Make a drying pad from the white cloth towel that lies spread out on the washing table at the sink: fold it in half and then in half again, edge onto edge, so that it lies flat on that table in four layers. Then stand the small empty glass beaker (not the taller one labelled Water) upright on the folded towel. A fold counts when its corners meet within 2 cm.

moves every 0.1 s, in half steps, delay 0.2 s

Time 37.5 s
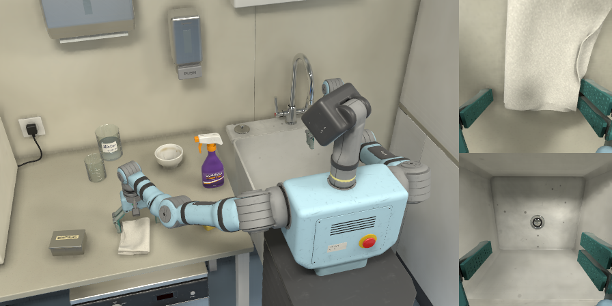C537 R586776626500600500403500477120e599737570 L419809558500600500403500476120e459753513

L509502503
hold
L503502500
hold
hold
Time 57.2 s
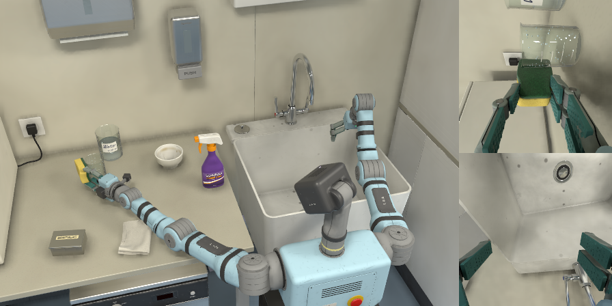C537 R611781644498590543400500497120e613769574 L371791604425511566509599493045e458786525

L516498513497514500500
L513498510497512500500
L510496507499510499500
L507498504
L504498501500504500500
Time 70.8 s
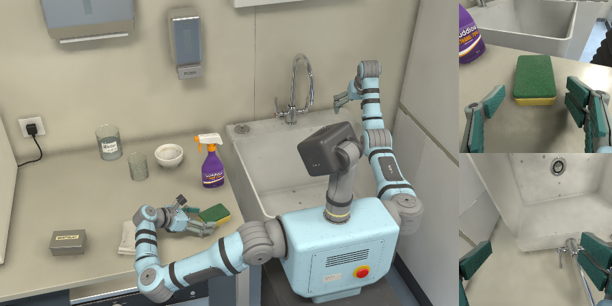C537 R611750644498590543400500497120e613739574 L474801556573550547554501416091e446778471

L496492499
L490482496
L483472489
L477462489500498500500
L466462500501490501500
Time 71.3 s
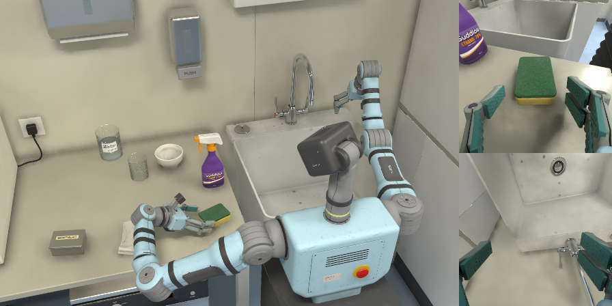C537 R611750644498590543400500497120e613739574 L472798555573550547554501416091e445774470

L455468514501484504500
L445476533500476506500
L436482550501468507500
L432488559501462507500
L431490561501460507500
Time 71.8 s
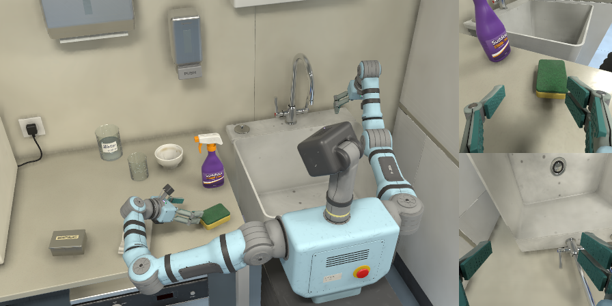C537 R611750644498590543400500497120e613739574 L459790561561553559567504426091e442767470

L431490561503460506500
L432492559504460504500
L434496558503458503500
L436500558503458503500
L436500558504458501500
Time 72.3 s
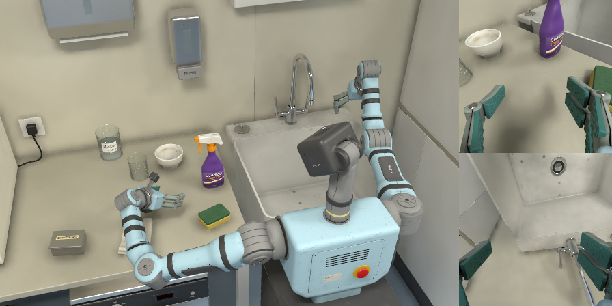C537 R611750644498590543400500497120e613739574 L441788576536554576588507453091e445774480

L438500559504458499500
L442502558504458499500
L445502558506458497500
L448504558508458497500
L453508558508460497500
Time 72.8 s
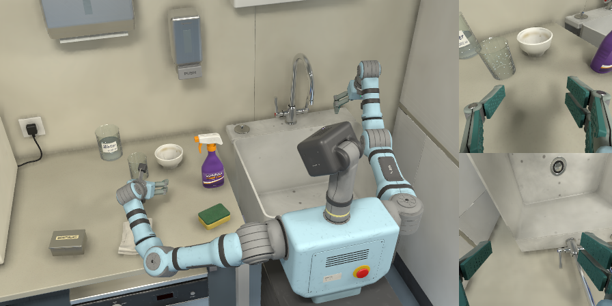C537 R611750644498590543400500497120e613739574 L425789591508551585599505487091e449780494

L460512559507460496500
L468512555507464496500
L477510545507472499500
L487506530506480500500
L494502514503488500500
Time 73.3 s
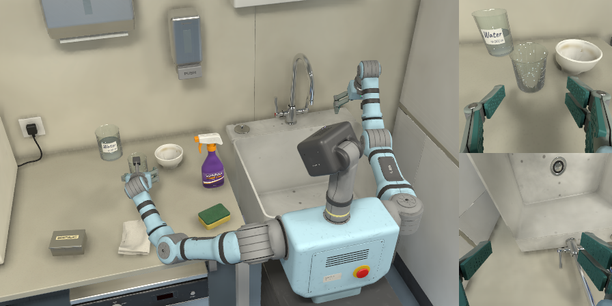C537 R611750644498590543400500497120e613739574 L415791606485546587598500517091e457782508

hold
hold
hold
L500502511500496500500
L499504524500494500500
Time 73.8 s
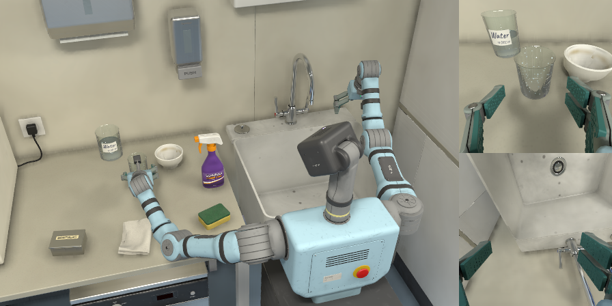C537 R611750644498590543400500497120e613739574 L414792608480545587597500522091e458783510

L494506537500490500500
L493508544499488501500
L492508542500486503500
L492506540501486501500
L492506534500488500500
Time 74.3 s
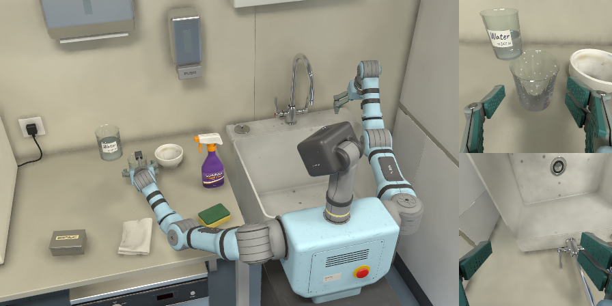C537 R611750644498590543400500497120e613739574 L413794617473546585595500531091e463779520

L492506528500488500500
L493504521499490501500
L494502514499494501500
L497500508
L500498503500498500500
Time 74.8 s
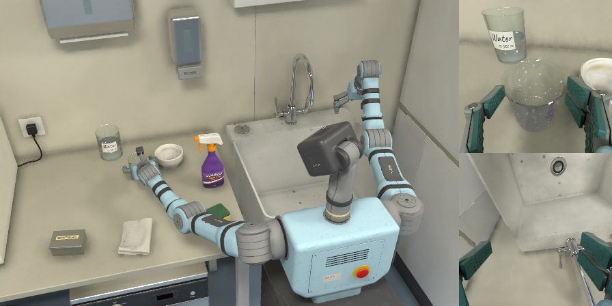C537 R611750644498590543400500497120e613739574 L411795624466546582592500538091e467771529

L500498500
hold
hold
L500500500500500500470
hold
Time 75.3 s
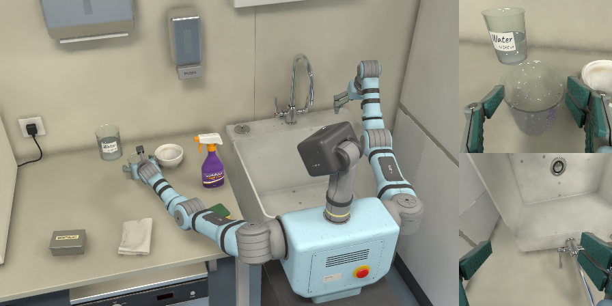C537 R611750644498590543400500497120e613739574 L411795625465546582592500539091e467770529

hold
hold
hold
hold
hold
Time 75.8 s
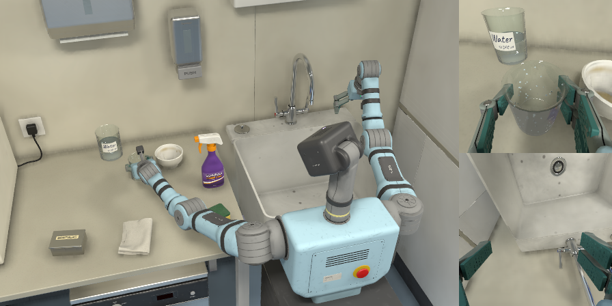C537 R611750644498590543400500497120e613739574 L411795625465546582592500539067e467769529

L501500499500500500490
hold
hold
L500500500
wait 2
L499492499
